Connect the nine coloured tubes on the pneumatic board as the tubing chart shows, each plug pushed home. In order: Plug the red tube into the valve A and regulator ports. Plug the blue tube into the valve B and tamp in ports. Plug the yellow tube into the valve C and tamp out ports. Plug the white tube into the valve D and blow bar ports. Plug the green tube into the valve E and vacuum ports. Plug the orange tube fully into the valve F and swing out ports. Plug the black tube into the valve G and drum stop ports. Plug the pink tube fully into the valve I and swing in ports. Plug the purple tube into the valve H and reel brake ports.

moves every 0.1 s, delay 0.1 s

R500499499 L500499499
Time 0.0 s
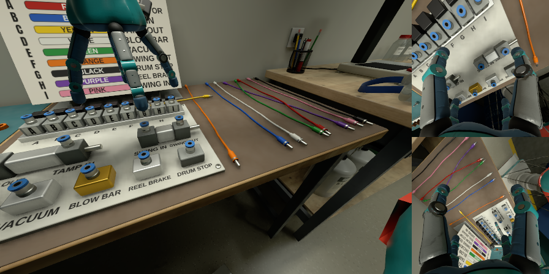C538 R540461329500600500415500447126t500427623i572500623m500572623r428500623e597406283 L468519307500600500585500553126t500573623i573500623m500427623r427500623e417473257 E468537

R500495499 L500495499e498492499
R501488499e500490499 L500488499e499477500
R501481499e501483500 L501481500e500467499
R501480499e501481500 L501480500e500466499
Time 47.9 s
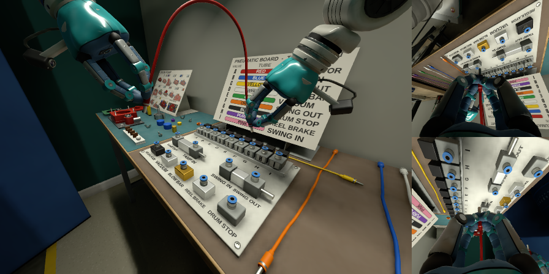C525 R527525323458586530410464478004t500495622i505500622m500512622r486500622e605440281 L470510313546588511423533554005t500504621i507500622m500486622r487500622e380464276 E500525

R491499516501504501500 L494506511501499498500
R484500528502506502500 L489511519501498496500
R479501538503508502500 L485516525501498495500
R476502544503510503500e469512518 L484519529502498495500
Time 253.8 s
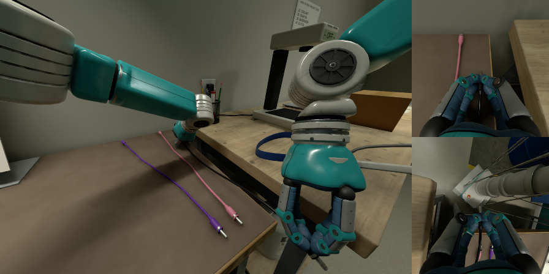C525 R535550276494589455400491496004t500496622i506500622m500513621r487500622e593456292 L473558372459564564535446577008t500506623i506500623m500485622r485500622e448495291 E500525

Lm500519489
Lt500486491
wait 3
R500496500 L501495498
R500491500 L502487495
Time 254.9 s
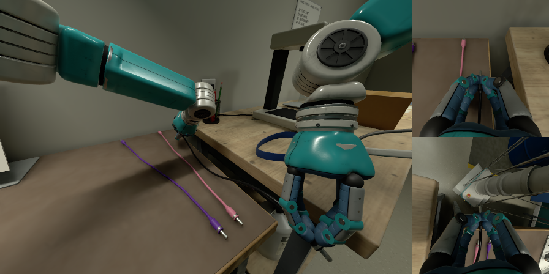C525 R535544276493590456401490495004t500496622i506500622m500513621r487500622e596451289 L475547369460566563533446577005t500505622i505500623m500487621r487500621e442485294 E500525

R500486509507499504500e507486493 L500474496491496489500
R501488510508499505500 L499478497490495487500
R501489511509499505500 L498480497490494486500
R501490510509499505500 L498482498489494486500
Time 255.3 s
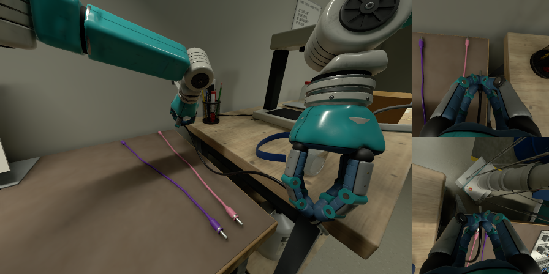C525 R535539281487593466402484493004t500496622i506500622m500513621r487500622e600446286 L475538367469580551519452586005t500505622i505500623m500487621r487500621e436479295 E500525

R501490511509499506500 L498482499489495486500
R501490511509499506500 L498482499490495486500
R501490510509499505500 L498482499490494486500
R501490510509499505500 L497481499489494485500
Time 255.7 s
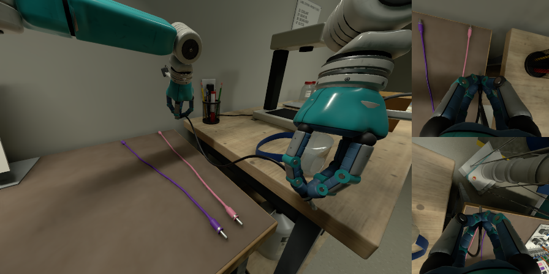C525 R535535286480596478403477488004t500496622i506500622m500513621r487500621e604443282 L475531366483592536502464593005t500505622i505500623m500487621r487500621e433476296 E500525

R501490511509499505500 L498481498489495485500
R501490511509499506500 L498482498490495486500
R501489512509498506500e509494491 L497481493490493487500
R501488515509498505500 L497479486490492487500
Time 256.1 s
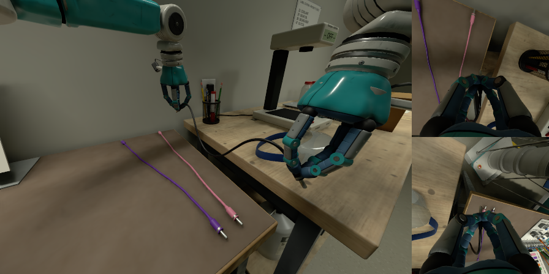C525 R535531292472596491406471483004t500496622i506500622m500513621r487500621e609441278 L474524365502598520488480597005t500505622i505500623m500487621r487500621e430474296 E500525

R501487519509498505500 L497477475491491487500
R501487523508499505500 L496475465492488488500
R502486525508499505500 L497473458492487490500e457498493
R502485526509498505500 L497472455492487490500e460495492
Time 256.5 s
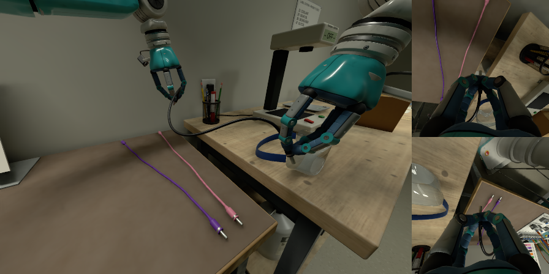C525 R535526301465594502409466477004t500496622i506500622m500513621r487500622e613441276 L474514353518598509471496596005t500505622i505500623m500487621r487500621e414473294 E500525

R502485526509498505500 L497473453492487490500
R501485527508498505500 L497472453491486490500
R501485527508498505500 L497472453491486490500
R501485526509498505500e503502498 L497472453492487489500
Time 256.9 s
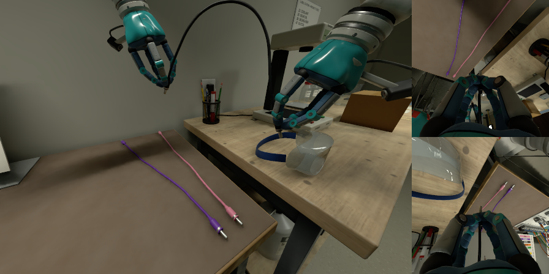C525 R536520314458590512412463470004t500496622i506500622m500513621r487500622e616442274 L473502334532595503453513587005t500505622i505500623m500487621r487500621e399472289 E500525

R501485525509498505500e503502498 L497473455492487490500
R501485523508498505500e503504499 L497474457492488491500
R502488520506499504500 L498479464493490492500
R501491515505499503500 L499485475495493494500
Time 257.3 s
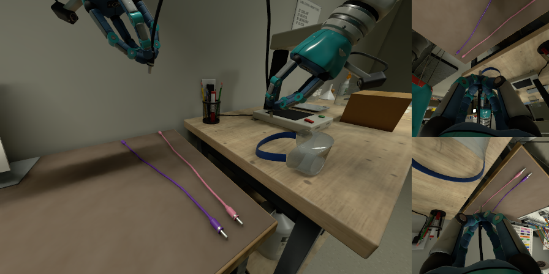C525 R536514325451584521416460462004t500496622i506500622m500513621r487500622e617444274 L472491315545589501441529575005t500505622i505500623m500487621r487500621e388471283 E500525

R500494508 L500491485497496496500
L500495493
hold
hold
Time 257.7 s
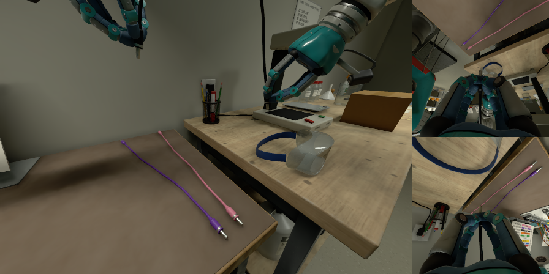C525 R536513328449583523417460460004t500496622i506500622m500513621r487500622e618444274 L472488310549587500438535570005t500505622i505500623m500487621r487500621e386471281 E500525

hold
hold
hold
B499500504
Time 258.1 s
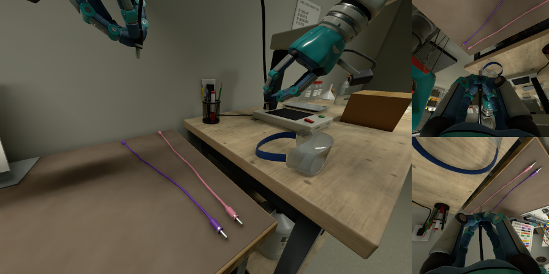C525 R536513328449583523417460461004t500496622i506500622m500513621r487500622e618444274 L472488310549587500438535571005t500505622i505500623m500487621r487500621e386471281 E500525

B497500512
B495500523
R499498498 B493500533
L499498498 B491501540
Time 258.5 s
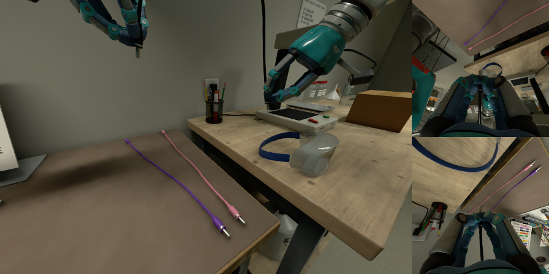C525 R536512328449583523417460461004t500496622i506500622m500513621r487500622e617444275 L472488310549587500438535571005t500505622i505500623m500487621r487500621e385471279 E500525

B490503548
R500499500 B488504557
L499499500500499500500 B486505566
R499498499 B485506575
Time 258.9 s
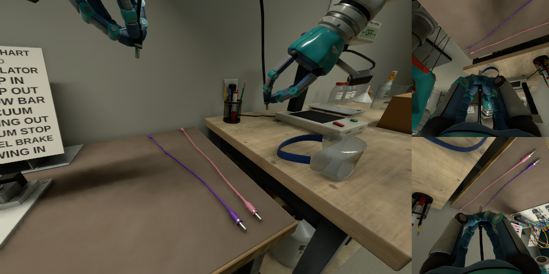C525 R536513328449583523417460461004t500496622i506500622m500513621r487500622e616444275 L472488310549587500438535570005t500505622i505500623m500487621r487500621e384471278 E500525

B484508583
B483510592
R499498500 B482511599
Rt500510493i482500488m500485492r515500491 L499498499 B480513602
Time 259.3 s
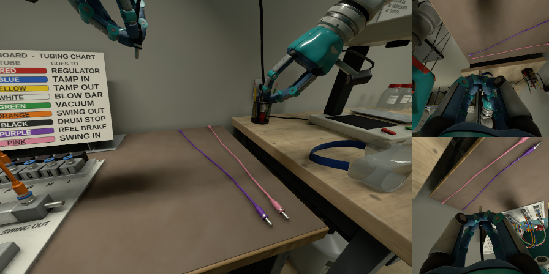C525 R535513328449583523417460461004t500496622i506500622m500513621r487500622e616444277 L471488310549587500438535570005t500505622i505500623m500487621r487500621e384471277 E500525

Rt500508495i485500491m500488494r512500493 B479516604
R500499499 B479518607
B479520608
B480522606
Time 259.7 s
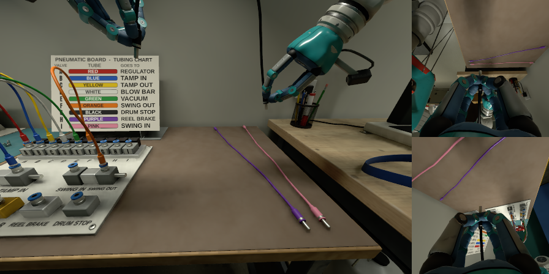C525 R535513328449583523417460460005t500495622i506500623m500513622r487500622e615444277 L471488310549587500438535570005t500505622i505500623m500487621r487500621e383471277 E500525

R500498499i484500490m500487493r513500493 B481525602
B482528597
Rt500510494i483500489r514500492 B485530593
Rm500486492 B488532588
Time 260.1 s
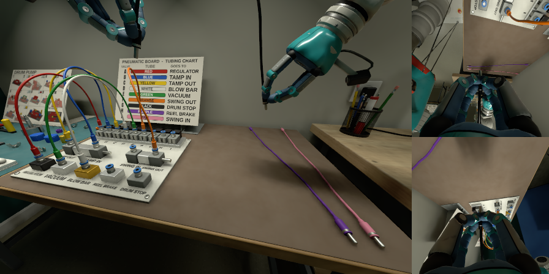C525 R535513328449583523417460460005t500495622i506500623m500513622r487500622e616444276 L471488310549587500438535570005t500505622i505500623m500487621r487500621e384471278 E500525

B490534582
B493536574
Rt500511493i482500488m500485491r515500491 B496537566
B499539555
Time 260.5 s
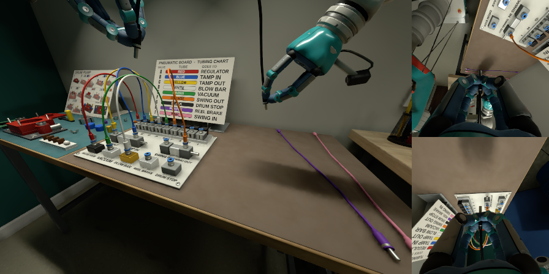C525 R535513328449583523417460460005t500495622i506500623m500513621r487500622e616444277 L471488310549587500438535570005t500505622i505500623m500487621r487500621e384471279 E500525

R500499500 B501540539
R501498500 B502542516
R503498499t500512492i480500486m500483490r517500490 L503498499
hold
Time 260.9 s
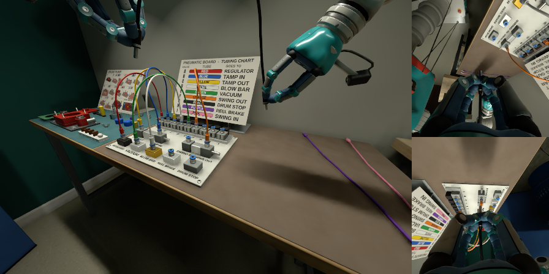C525 R535513328449583523417460461005t500495622i506500622m500513621r487500622e617444274 L471489310549587500438535570005t500505622i505500623m500487621r487500621e385471281 E500525

R500498498
Rt500507496i486500492m500489495r511500495 L499499500500501500500
Rt500505498i491500495m500493497r507500497
hold
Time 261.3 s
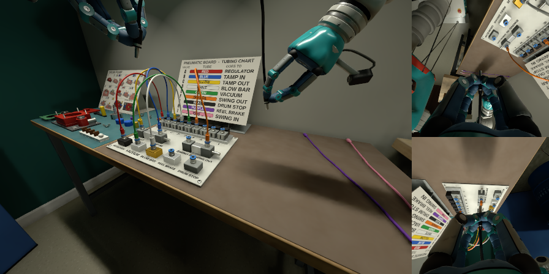C525 R536513328449583523417460461005t500495622i506500623m500513622r487500622e617444274 L471488310549587500438535570005t500505622i505500623m500487621r487500621e386471281 E500525

Rt500506497i489500494m500492496r508500496
Rt500508495i487500492m500490495r511500494
Rt500510494i484500490m500487493r513500493
Rt500511493i482500488m500485492r515500491
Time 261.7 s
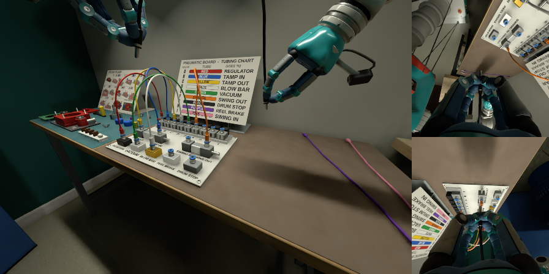C525 R536512328449583523417460461005t500495622i506500623m500513622r487500622e617444274 L472488310549587500438535571005t500505622i505500623m500487621r487500621e386471281 E500525

Rt500511493m500485491r516500491 B500500500
Rt500512492i480500486m500484490r517500490
Rt500513491i479500484m500482488r519500488
hold
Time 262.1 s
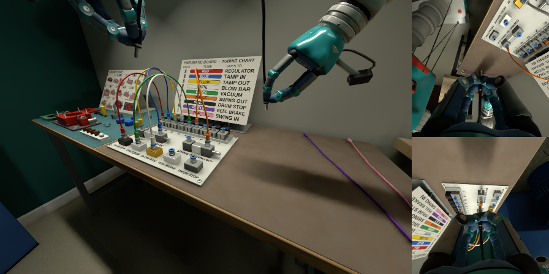C525 R536512328449583523417460460004t500496622i506500623m500513622r487500622e618444274 L471488310549587500438535571005t500505622i505500623m500487621r487500621e386471281 E500525

R501500501t500510493i482500487m500485491r516500490 L502500500
R496502506500501500500t500506497i488500493m500491496r509500495 L503505501500498499500
R489504514501502501500t500504498i490500495m500493497r507500497 L503512503501494498500
R483509525501502502500 L506523507501490497500
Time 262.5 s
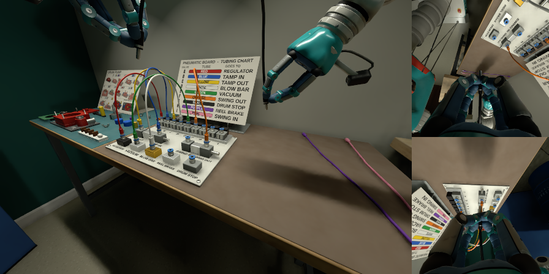C525 R534513330449583524417460461005t500495622i506500623m500513622r487500622e615445277 L472490310550587501437535569005t500505622i505500623m500487621r487500621e385473281 E500525

R479513535501503502500t500507496i487500492m500491495r510500495 L509532509501487496500
R476515541502505503500t500508495i485500491m500489494r512500494e469517526 L512536510502484494500
R474515543502505503500t500510494i483500489m500487493r514500492e466519525 L512538510502483494500t500488492i481500487m500515491r515500491
R473515543502505503500t500511492i481500487m500485491r516500490 L512539510502483494500i480500486m500517491r516500490
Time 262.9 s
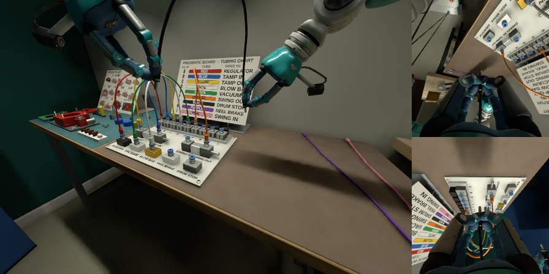C525 R525520346447580528416458465005t500495622i506500623m500513622r486500622e602453287 L477505315554583514426539556005t500505622i505500623m500487621r487500621e384482280 E500525

R472516543502505503500t500512492i479500486m500483490r518500489 L513539511502483494500t500487491i479500485m500518490r517500489
R471516542502504503500t500513492i478500485m500482489r519500489 L514540510502485495500t500486491i478500484m500519489r518500489
R469515539502504502500t500512492r519500488 L514540510501487496500
R468516534502503501500 L514539509501491497500
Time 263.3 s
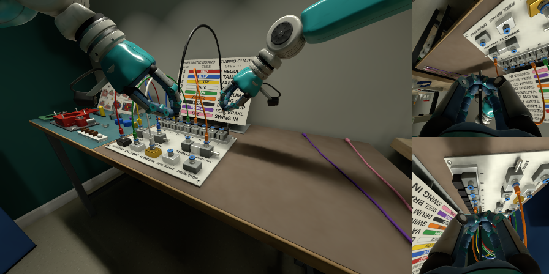C525 R512527365446578533416455469003t500497621i506500623m500513622r487500622e584467295 L482523320555578528419544538005t500505622i505500623m500487621r487500621e387495279 E500525

R468518529 L513538508501495498500t500489493i481500487m500515491r515500491
R474518520501501500500 L510533505t500490494i483500489m500513493r513500493
R482516512i478500484 L507526502t500488493i481500487m500516491r516500491
R492510505t500509494i481500487m500485491r516500491 L504516500t500487492i479500486m500518490r518500490
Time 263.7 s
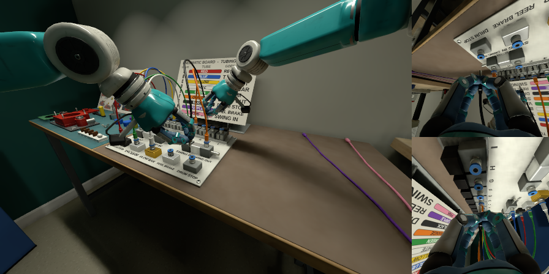C525 R500536376446577535416454471003t500497621i506500623m500513622r487500622e564480296 L487539324555577533417546533006t500505622i505500623m500487621r487500622e392504278 E500525

R498507501t500505497i488500492m500491495r509500495 L501508500t500486491i478500485m500519489r519500489
R500502500t500503498i490500494m500493497r507500496 L500503500
R500500499 Li478500484
hold
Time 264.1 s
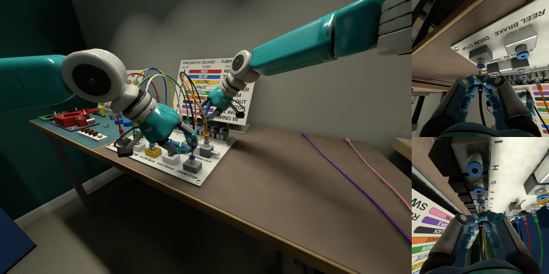C525 R499539377446577535416455471005t500495622i507500623m500513622r486500622e562482296 L488543324555577533417545533005t500505622i505500623m500487622r487500622e392506278 E500525

Rt500506496i487500492m500491495r510500495 L500498498
Rt500508496i485500491m500489494r512500494
Rt500509494i483500489m500487492r514500492
Rt500511493i481500487m500485491r516500491
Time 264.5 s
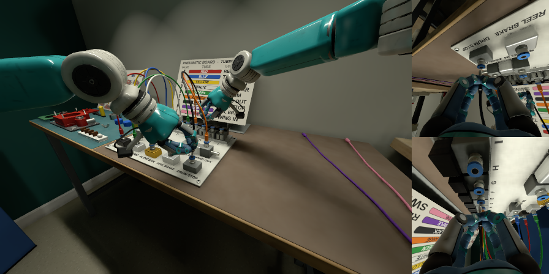C525 R499539377446577535416455471004t500496622i507500623m500513622r486500622e562482296 L488543324555577533417545533005t500505622i505500623m500487622r487500622e392506278 E500525

Ri480500486m500484490r517500490
Rt500505497i487500492m500491495r510500495
R499500499t500503498i490500494m500494497r507500496 L499500500
R498503499r507500497 L499501501
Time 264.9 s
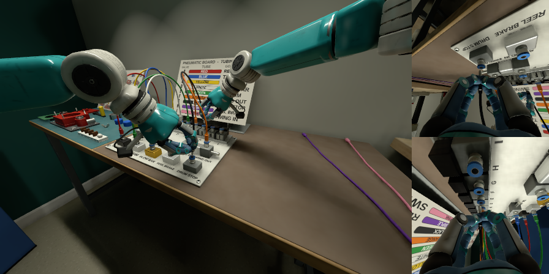C525 R499539377446577535416455471003t500496621i507500623m500513621r486500622e562482296 L488543324555577533417545533005t500505622i505500623m500487622r487500622e392506278 E500525

R498505498t500504498 L499503500
R499504498t500506497i487500493m500491496r510500496 L499504500
R500504499t500508496i485500491m500489494r512500494 L499504499
R500503499t500509495i483500489m500487493r514500492 L500503499
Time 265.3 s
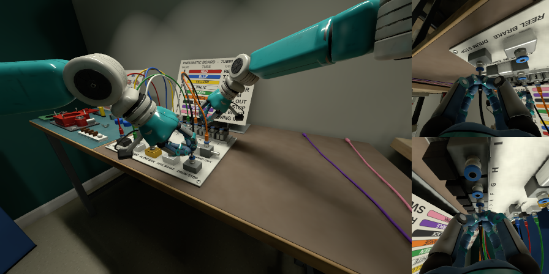C525 R498541377446577535416455471004t500496621i507500623m500513622r487500622e561484296 L487544325555577533417545533005t500505622i505500623m500487622r487500622e392506277 E500525

R500502499t500509494i482500488m500486492r515500491
Rt500510493i480500486m500484490r517500490
Rt500511492i478500484m500482489r519500488
hold
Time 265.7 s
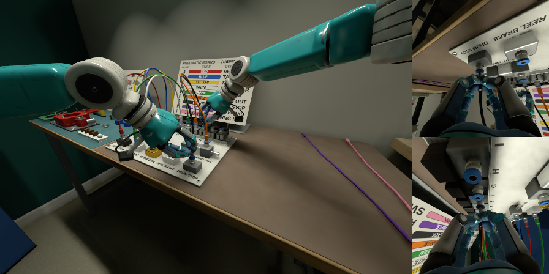C525 R498542377446576535416454471003t500497621i507500623m500513621r487500622e560485296 L488545325555576533417546533006t500505622i505500623m500487622r487500622e392507277 E500525

L500500499
hold
hold
R502501498 L499501499
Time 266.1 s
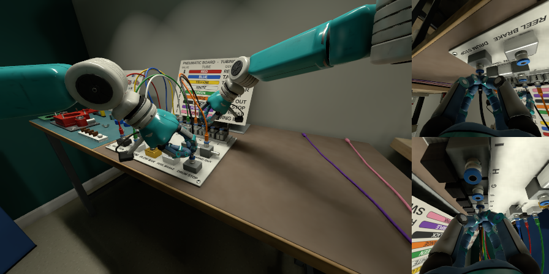C525 R498542377446576536416454471002t500498620i507500623m500513621r487500622e560485296 L488545325555576533417546533006t500505622i505500623m500487622r487500622e392507277 E500525

R503502497 L498501499
R504503497 L498502498
R504504497 L498503498
R503505498 L499505499
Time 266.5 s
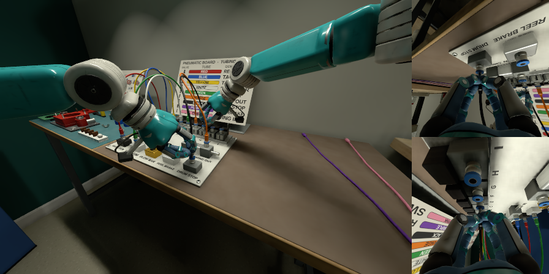C525 R499542377446576536416454470002t500498620i507500623m500513621r487500622e563485296 L487546325556576533418546533006t500505622i505500623m500487622r487500622e392507277 E500525

R502506498 L499505499
L499503499
hold
hold
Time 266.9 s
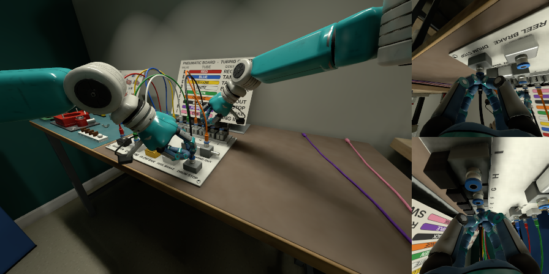C525 R499543376446576536416454470002t500498620i507500623m500513622r487500622e563485296 L487546325556576533418546533006t500505622i505500623m500486622r487500622e392508277 E500525

hold
R501504499 L499503499
R501507499t500517487i469500473m500472479r528500479 L499506499t500479484i470500473m500528479r528500479
R501510498t500523480i462500461m500464468r535500468 L499509499t500473476i463500460m500536468r535500468
